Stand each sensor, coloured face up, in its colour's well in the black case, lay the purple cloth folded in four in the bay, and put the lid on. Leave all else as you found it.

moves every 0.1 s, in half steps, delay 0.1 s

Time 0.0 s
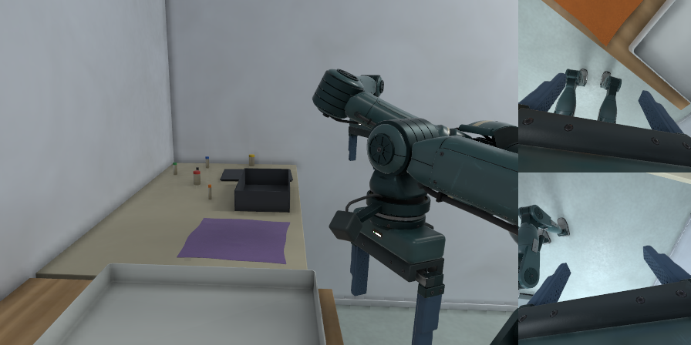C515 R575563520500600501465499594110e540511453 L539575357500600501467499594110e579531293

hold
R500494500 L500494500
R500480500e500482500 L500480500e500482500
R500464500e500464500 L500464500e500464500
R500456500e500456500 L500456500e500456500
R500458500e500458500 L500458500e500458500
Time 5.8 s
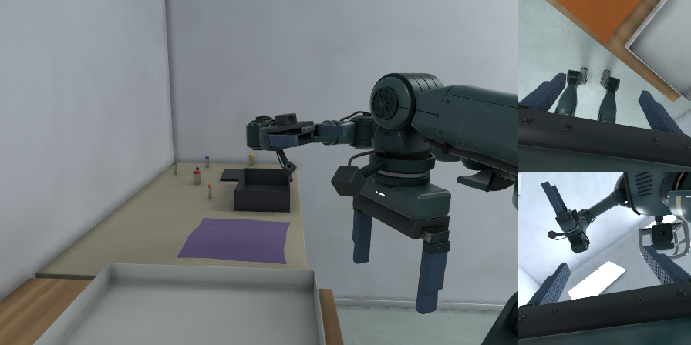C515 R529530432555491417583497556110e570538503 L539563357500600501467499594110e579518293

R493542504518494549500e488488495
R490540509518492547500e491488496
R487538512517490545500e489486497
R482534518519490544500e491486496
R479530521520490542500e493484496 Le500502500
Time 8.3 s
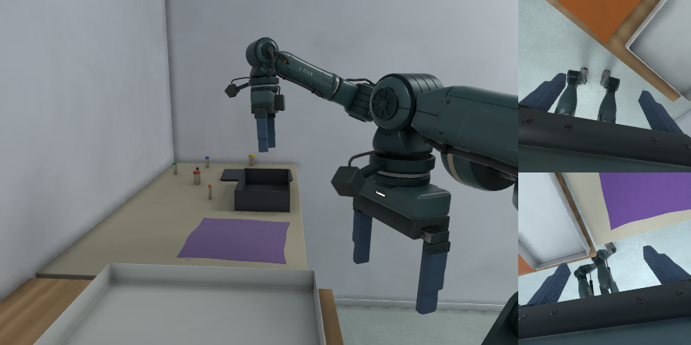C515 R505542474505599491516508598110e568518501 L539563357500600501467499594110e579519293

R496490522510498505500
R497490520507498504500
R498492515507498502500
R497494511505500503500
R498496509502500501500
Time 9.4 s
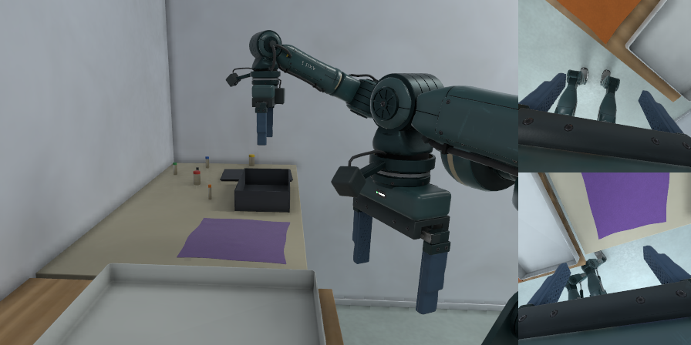C515 R504539481501600501514499599110e569517501 L539563357500600501467499594110e579519293

B499495500
B499494500
R500500500501500502500 B499492501
R500500500 B498490501
R501500502500500500500 B498489501
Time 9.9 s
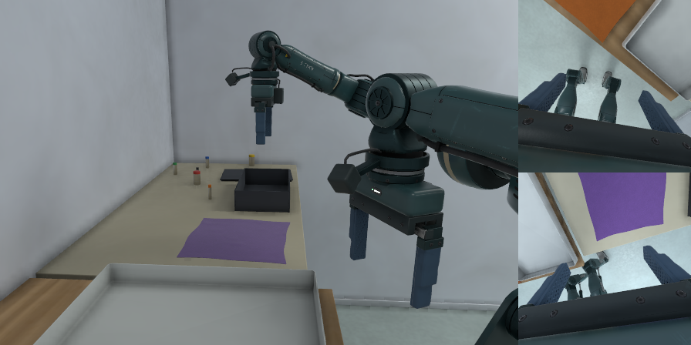C515 R503539484500600501514499599110e568517504 L538563360500600501467499594110e579519296

R501500502 B498487500
B498485500
B497484501
B497483501
B497481501
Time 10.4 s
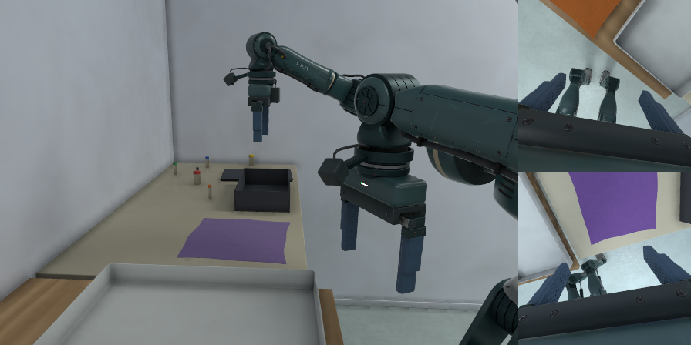C515 R501539492500600501514499599110e566517511 L537563368500600501467499594110e577519303

B497479501
B496477501
B496476501
B496474501
B496473501
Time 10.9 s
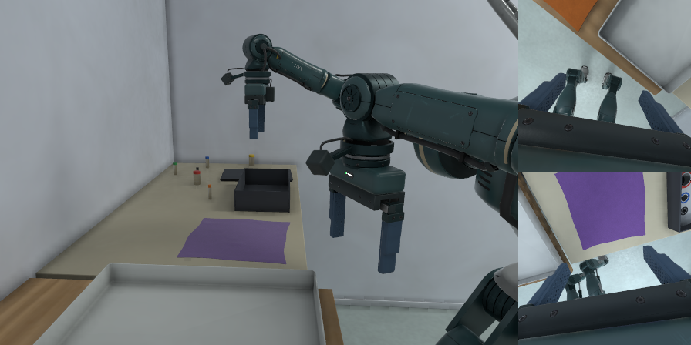C515 R498539504500600501514499599110e564517523 L535563380500600501466499594110e576519315

B495472502
B495471502
B495470501
B495469501
B495467502
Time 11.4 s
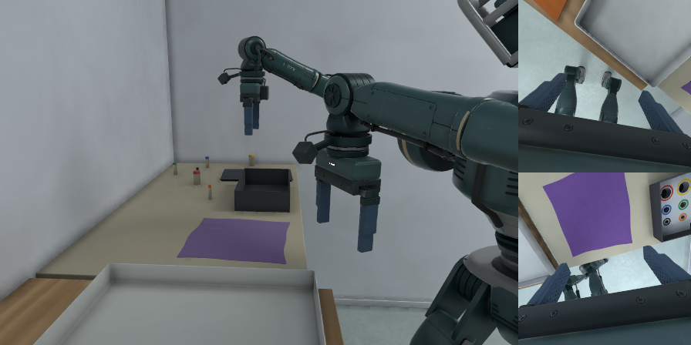C515 R495539517500600501513499599110e560517538 L532563394500600501466499594110e573519330

B495466502
B494466502
B494465502
B494464502
B494463501
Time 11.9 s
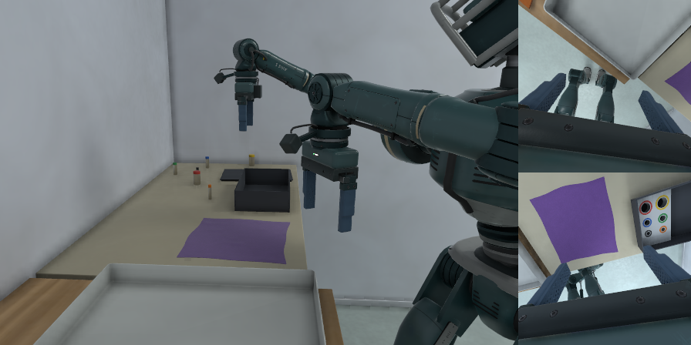C515 R490539537500600501512499599110e555517556 L528563414499600501465499594110e570519348

B494462501
B494462502
B494462502
B494461502
B493460502
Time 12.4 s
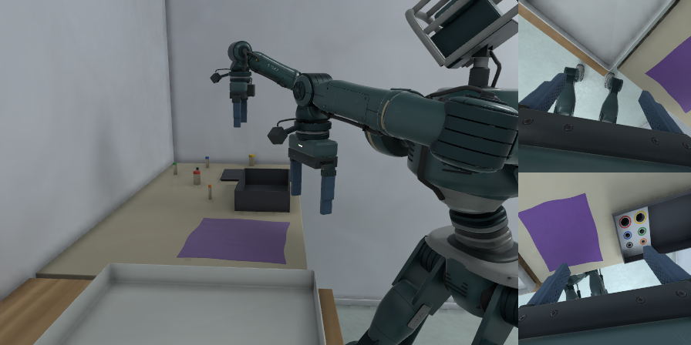C515 R485539557500600501512499599110e550517577 L524563434500600501464499593110e566519369

B493460502
B494460502
B494460502
B493460502
B493460502
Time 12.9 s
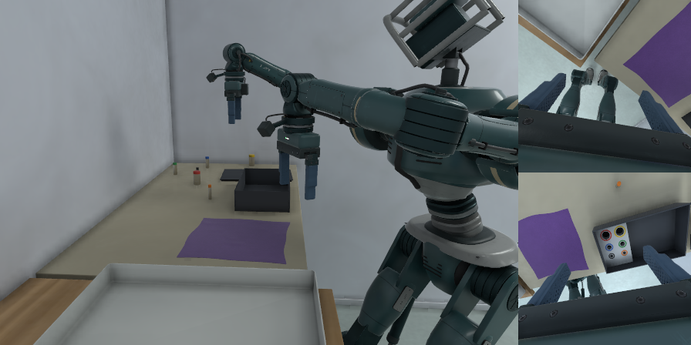C515 R479539578500600501511499599110e544517598 L519563455500600501464499593110e562519390

B494460502
B494460502
B494461502
B493461502
B493461502
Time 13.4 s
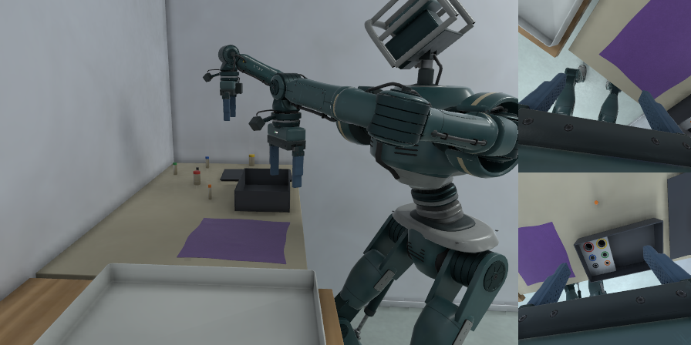C515 R473539599500600501510499599110e538517619 L514563476500600501463499593110e557519412

B494461502
B494462502
B494463501
B494464501
B494464502
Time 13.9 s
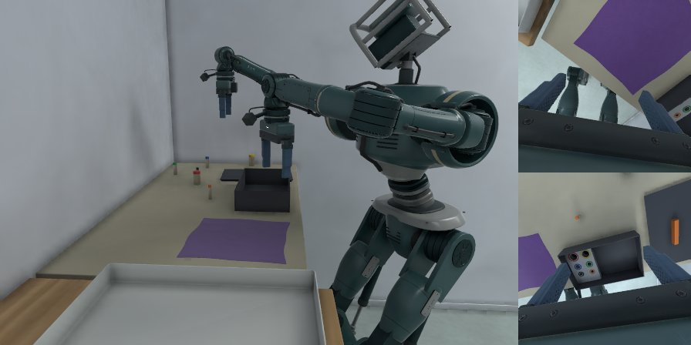C515 R469539617500600501510499600110e533517640 L510563495500600501462499593110e553519433

B495465502
B495466502
B495467502
B494468501
B495469501
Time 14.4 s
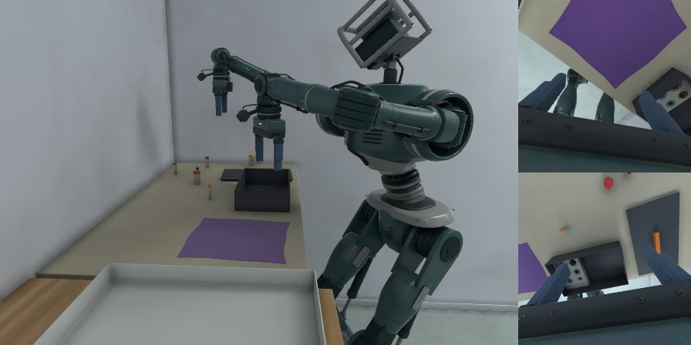C515 R463539636500600501509499600110e527517658 L505563515500600501462499592110e549519451

B495471501
B495472502
B496473502
B496474501
B496475501
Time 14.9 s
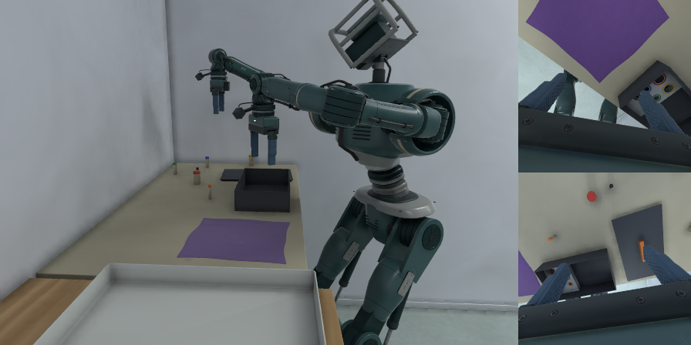C515 R458539651500600501508499600110e523517674 L501563530499600501461499592110e546519467

B496477501
B497479501
B497480501
B497481501
B497483501
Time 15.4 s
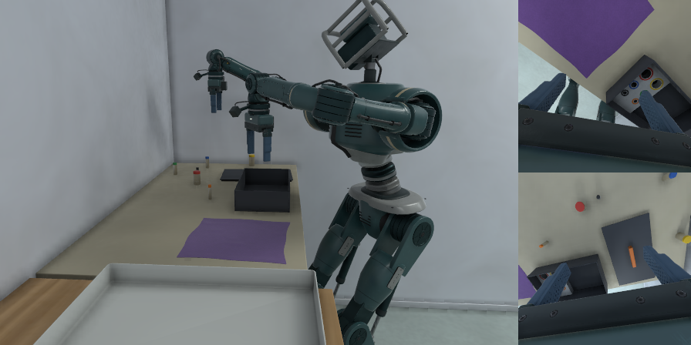C515 R455539662500600501508499600110e519517686 L499563540500600501461499592110e543519479

B497484501
B498486501
B498488500
B498490500
B498491500
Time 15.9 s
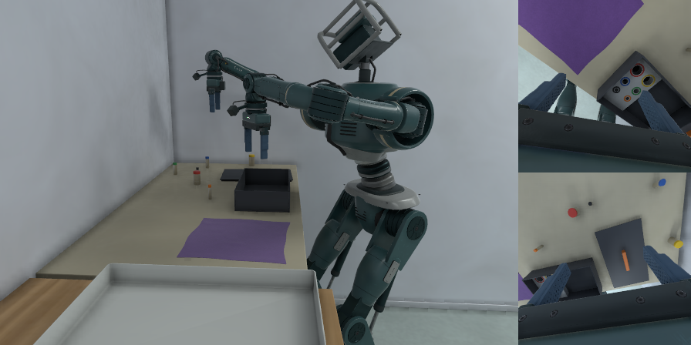C515 R453539670500600501508499600110e517517694 L497563548500600501461499592110e541519487

B499493501
B500495501
B500497500
hold
hold
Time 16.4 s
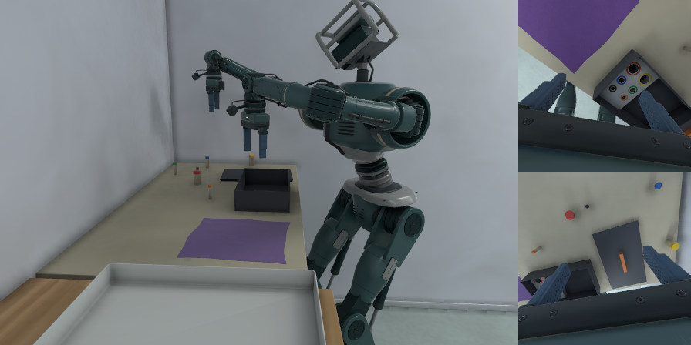C515 R452539673500600501508499600110e515517697 L496563552500600501461499592110e540519490

hold
hold
hold
R493520498500500500460 L493500477500500500460
R483542492500500500460 L486500450500500500460
R473562487500500500460 L476500424500500500460
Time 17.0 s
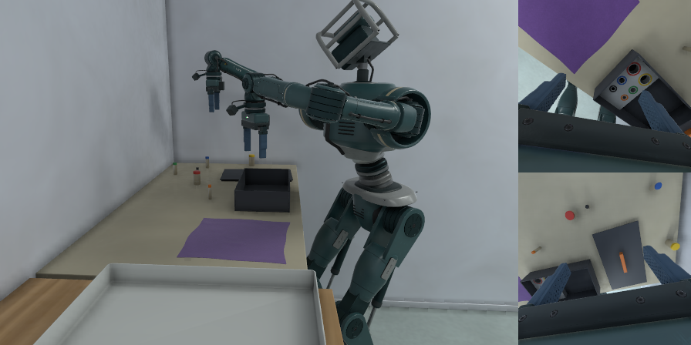C515 R452539673500600501508499600110e515517697 L496563551499600501461499592110e541519490

R466576485 L472500408500500500460
R462584484 L471502398500500500460
R460584482500500500460 L473502398500500500464
R459586481500500500460 L473500398
R461588480501500502463 L473500398
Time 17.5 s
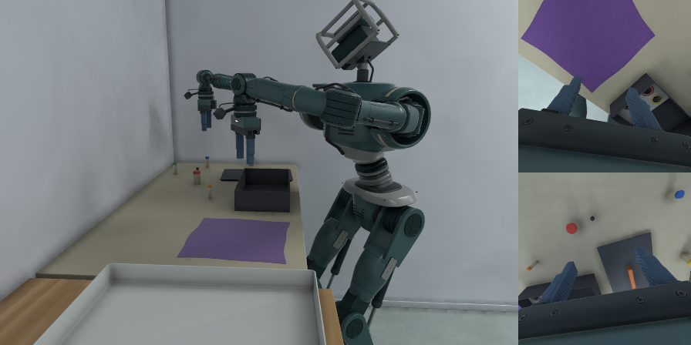C515 R443559669501600501508499600088e511519695 L489563528499600501461499592068e548521479

R468592484 L474500401
R474592489e477526484 L476500409
R479590492 L483498426
R484584494 L489498449
R491564496 L494498473
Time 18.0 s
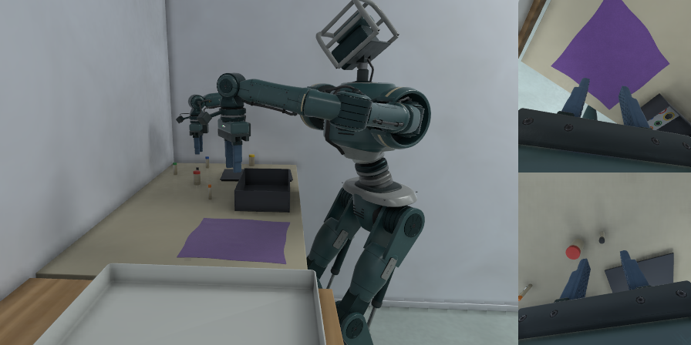C515 R434587664501600502508498600047e504524689 L482563499500600501461499592046e552522475

R498544499
R500522500
hold
hold
hold
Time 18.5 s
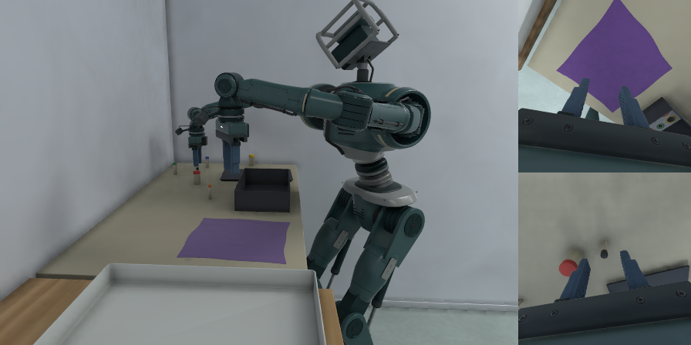C515 R433597664500600502508498600047e502527687 L481563496499600501461499592046e553522474

R496516501498500501478
R494534502
R496540501
R496536501
R498522501
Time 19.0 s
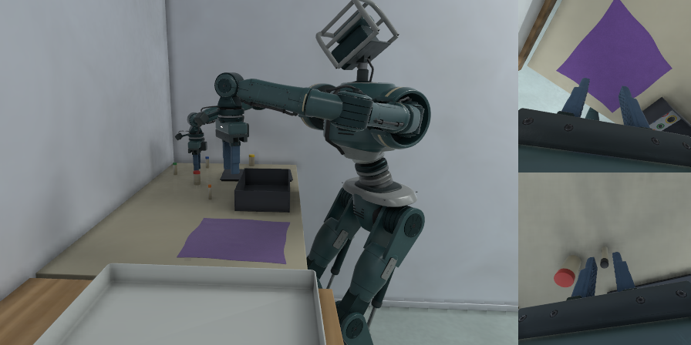C515 R432604664500600501508499600025e501529686 L481563496499600501461499592046e553522474

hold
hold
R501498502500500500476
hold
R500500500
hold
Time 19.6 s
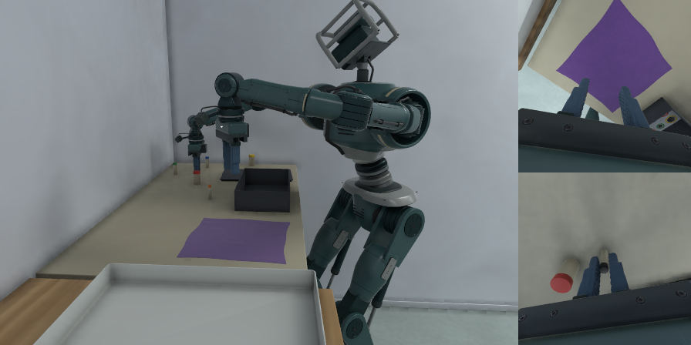C515 R432606664500600501507499600015e500529685 L481563496499600501461499592046e553522474

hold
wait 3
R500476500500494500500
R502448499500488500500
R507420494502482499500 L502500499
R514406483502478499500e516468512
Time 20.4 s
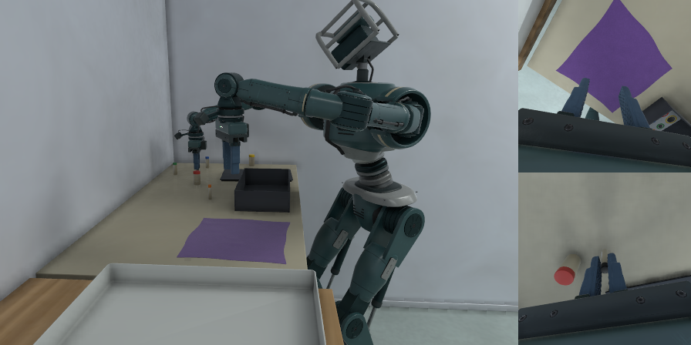C515 R432600664500600501503499600012e501528687 L481563496499600501461499592046e553522474

R533412463499474498500
R550436444499472498500
R559466429500472500500
R565488421499474498500
R568498418499478498500
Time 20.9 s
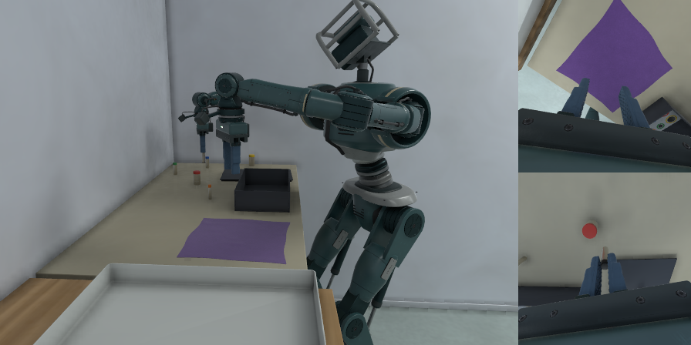C515 R442581652499600501478498598011e506523691 L481563496499600501461499592046e553522474

R572502417499478498500
R574504416499478498500
R572502417499478498500e488488487
R572502417498478499500e484480480
R574502416498478501500
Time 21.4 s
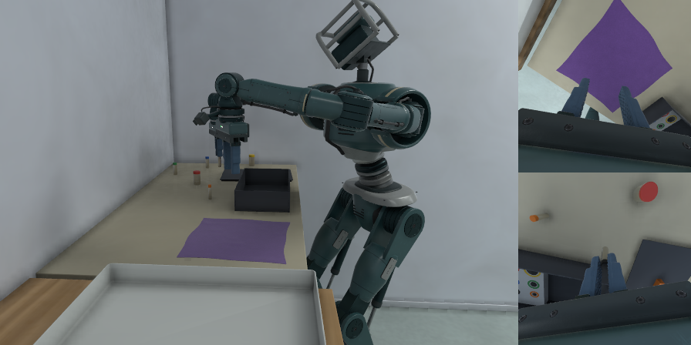C515 R461581630499600502458498591011e505522690 L481563496499600501461499592046e553522474

R574502416500478500500
R573500414499478498500
R571500415499478498500
R572500417499478498500e463470436
R572500417498478499500
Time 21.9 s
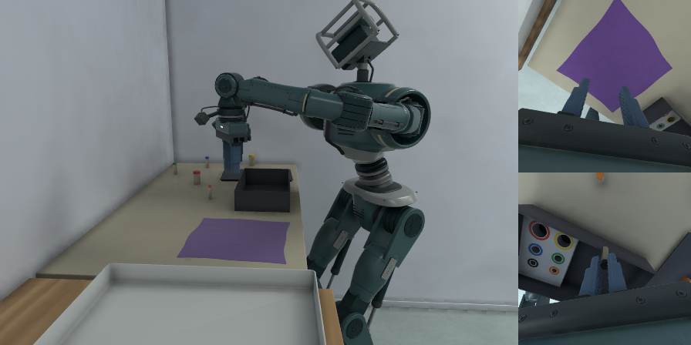C515 R482581607499600502440498580011e497517679 L481563496499600501461499592046e553522474

R570500419498478501500
R571500421499478498500
R573500421499478498500e472478404
R573504421498476501500e478480400
R566512425498478501500e483490399
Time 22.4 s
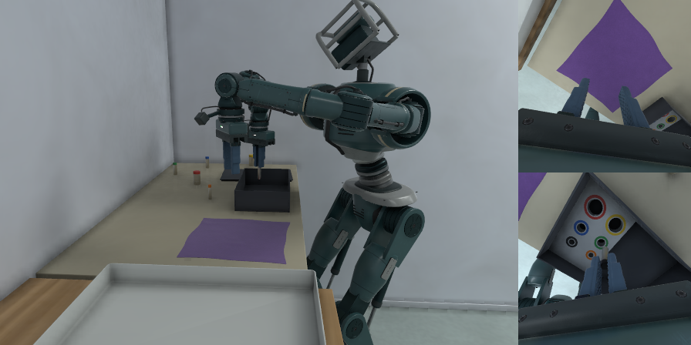C515 R500581587499600502426498567011e488509656 L481563496499600501461499592046e553522474

R546540443499486498500e484510417
R525564466499492498500
R511566487
R501550498
R500526500
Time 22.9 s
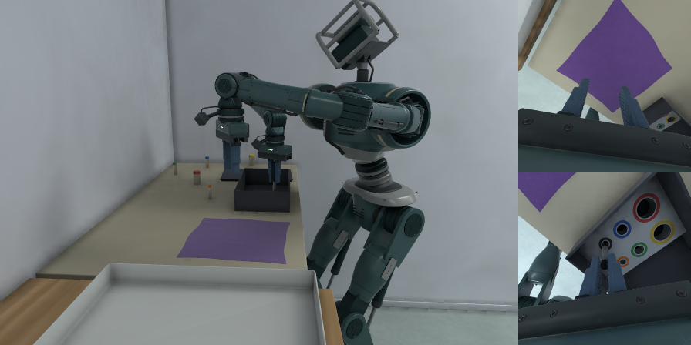C515 R513591572499600501416499555011e484513636 L481563496499600501461499592046e553522474

R500508500
hold
hold
hold
R498504501
hold
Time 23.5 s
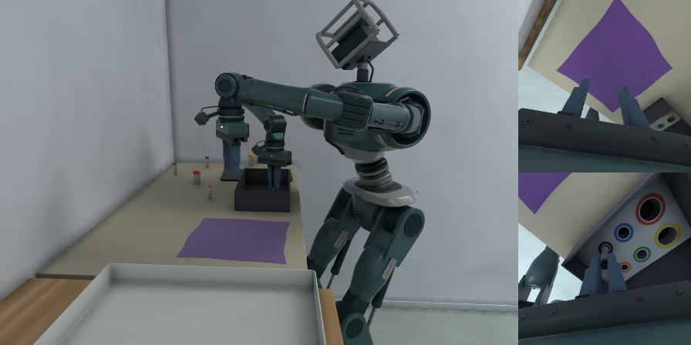C515 R513596572499600501417499555011e483515635 L481563496499600501461499592046e553522474

R498506499
R498508499
R498510501
R498510501
R500510500
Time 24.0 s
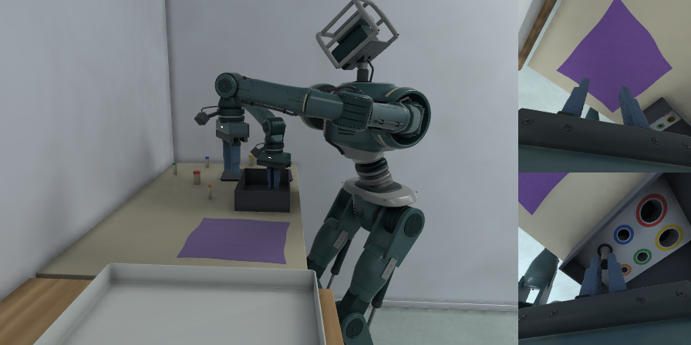C515 R512598572499600501417499555011e483516635 L481563496499600501461499592046e553522474

R500510500
R500510500
R500510500
R500510500
R500510500
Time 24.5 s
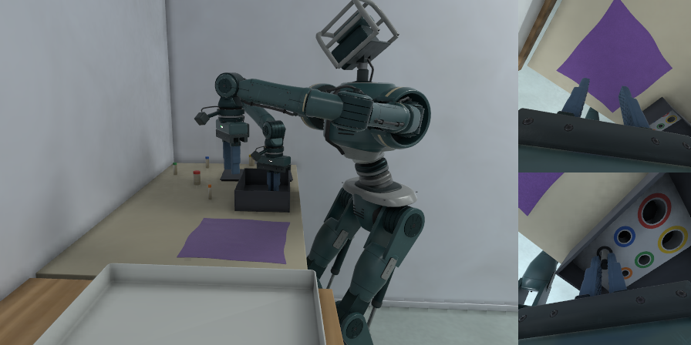C515 R512601572499600501417499555011e483518634 L481563496499600501461499592046e553522474

R500510500
R500508500
hold
R500500500
hold
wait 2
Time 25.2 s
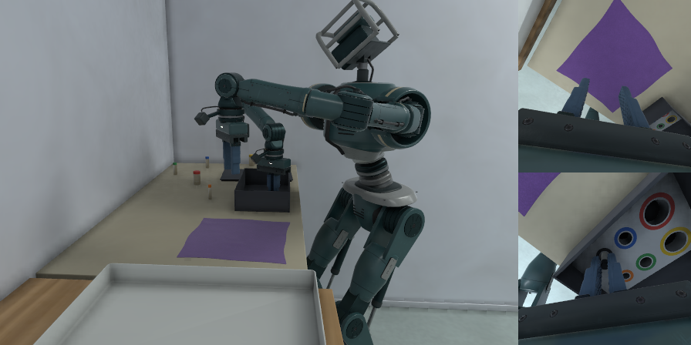C515 R512602572499600501417499555011e483519634 L481563496499600501461499592046e553522474

hold
hold
R500500500500500500515
R500500500500500500510
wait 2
R502488499
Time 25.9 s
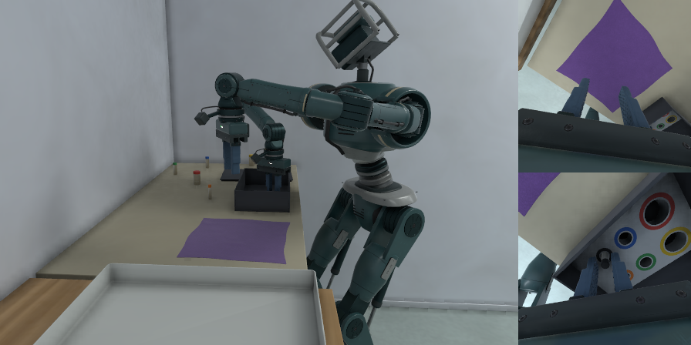C515 R512602572499600501417499555021e483519634 L481563496499600501461499592046e553522474

R502466499
R493442504500502500525
R476422511500506500500
R454430520500512500500
R430464531500522500500
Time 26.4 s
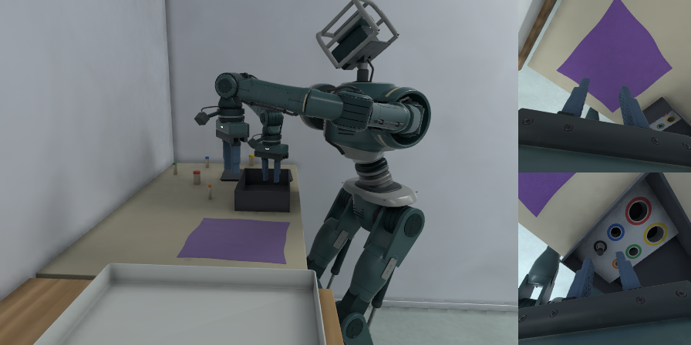C515 R509588573499600501418499558039e484513639 L481563496499600501461499592046e553522474

R411492538500528500500
R401502541500530500500e510508557
R400504541500530500500e511506551
R400500543501530502500
R400502543501528502500
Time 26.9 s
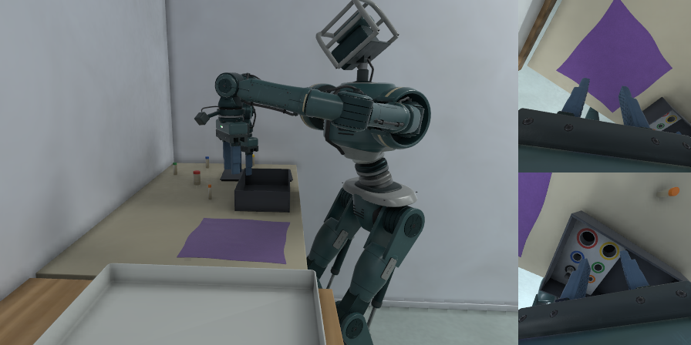C515 R483586584500600500437499577046e487514656 L481563496499600501461499592046e553522474

R398504542500528500500
R403514540502528499500
R409530539501528502500
R430542531501524502500
R459546518
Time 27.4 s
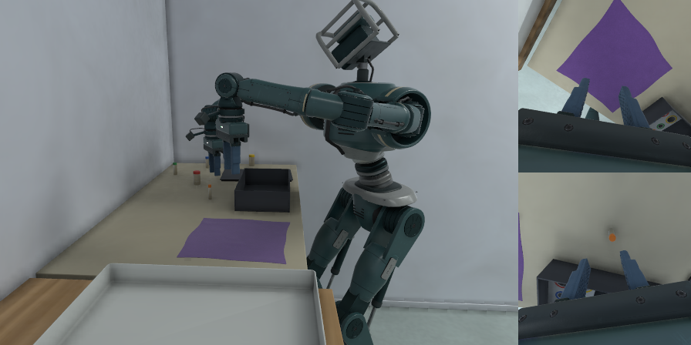C515 R457591595500600501460499592046e487518661 L481563496499600501461499592046e553522474

R483538507e496510493
R494518502
hold
hold
hold
R501520498500500500478
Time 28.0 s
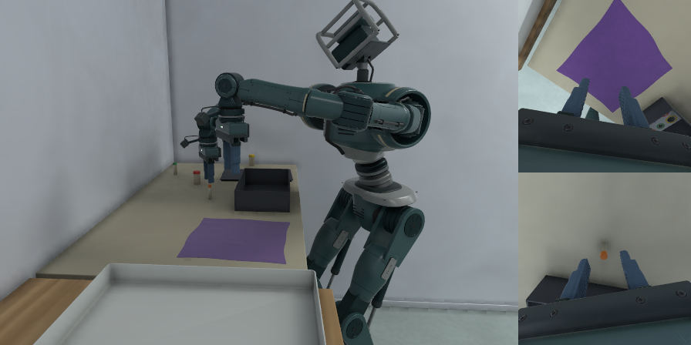C515 R453597597500600501462499593046e486521660 L481563496499600501461499592046e553522474

R503538497
R502542499
R500534500
R500520500
hold
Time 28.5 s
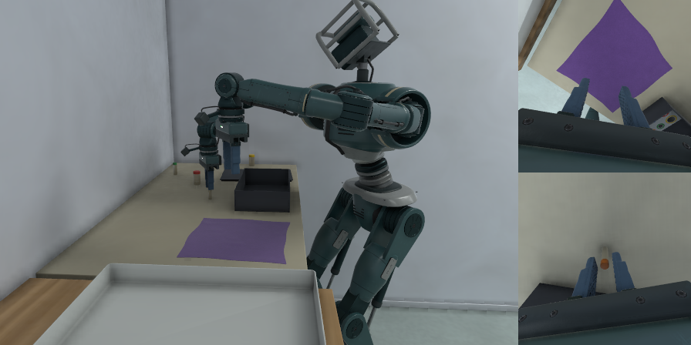C515 R454605597500600501462499593024e485525659 L481563496499600501461499592046e553522474

hold
R500500500500500500476
hold
hold
hold
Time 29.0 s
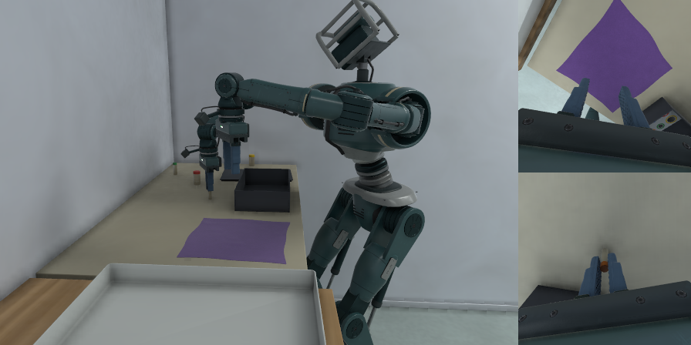C515 R454606596500600501462499593012e485525659 L481563496499600501461499592046e553522474

hold
hold
R500476500500506500500
R500450500500512500500
R509422495500518500500
R523408493500522500500e512456511
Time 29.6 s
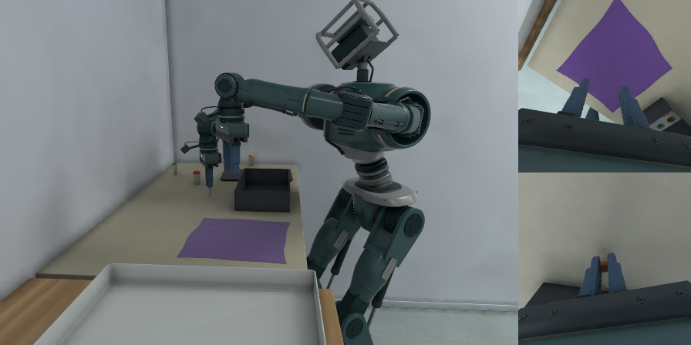C515 R454600596500600501466499594011e486523660 L481563496499600501461499592046e553522474

R547416491500528500500e515454516
R573436487500530500500e515464516
R589462485500528500500e512474513
R597486483499524498500e508482506
R603498481499522498500
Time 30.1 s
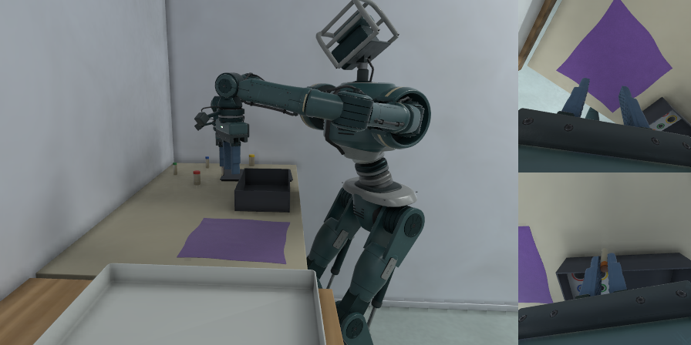C515 R469581593499600501491499600011e490513664 L481563496499600501461499592046e553522474

R605504480499522498500
R603504483499522498500
R604502485499522498500
R603506483500524500500e493478462
R597516483500524500500e491478448
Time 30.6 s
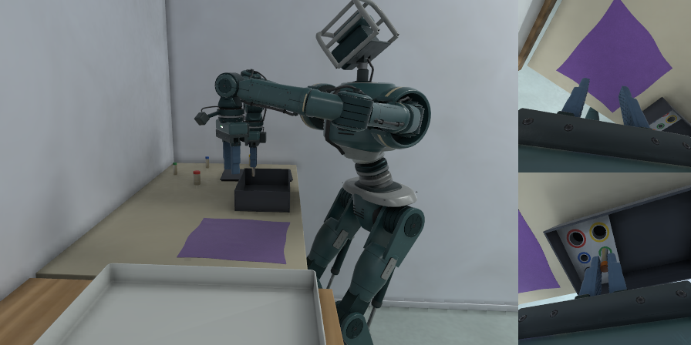C515 R498581589500600501512499599011e490509661 L481563496499600501461499592046e553522474

R569540488499516498500e487500454
R536562494e483524461
R514562498e484530473
R504548499
R499526498500500500500
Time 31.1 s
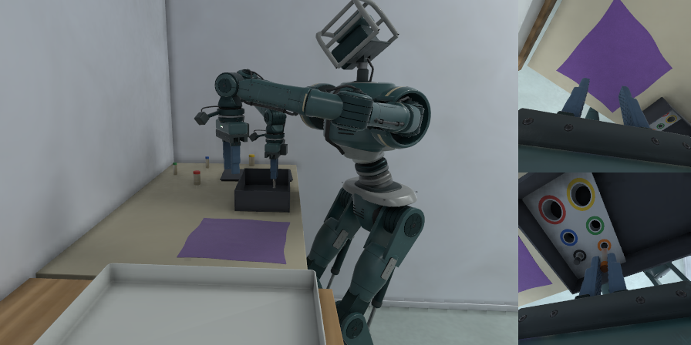C515 R514593586500600501524499597011e486510650 L481563496499600501461499592046e553522474

hold
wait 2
R500500500
R500502500
R499506498
R499510498
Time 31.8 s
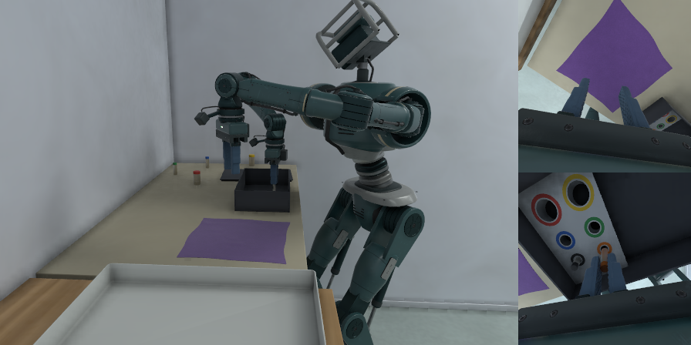C515 R514596586500600501524499597011e485512648 L481563496499600501461499592046e553522474

R500512500
R500512500
R500510500
R501510502
R501510502
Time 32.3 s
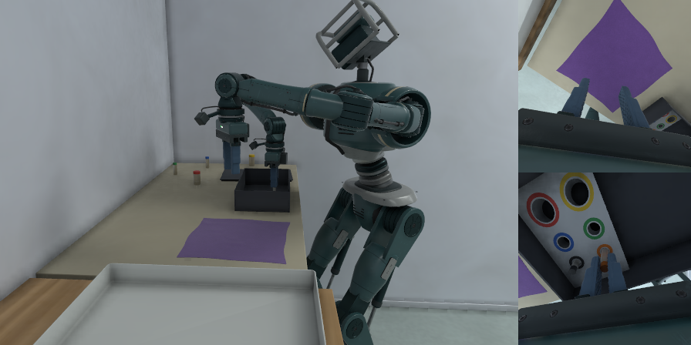C515 R514599586500600501524499597011e485514647 L481563496499600501461499592046e553522474

R500510500
R499512498
R499512498
R500510500
R501510502
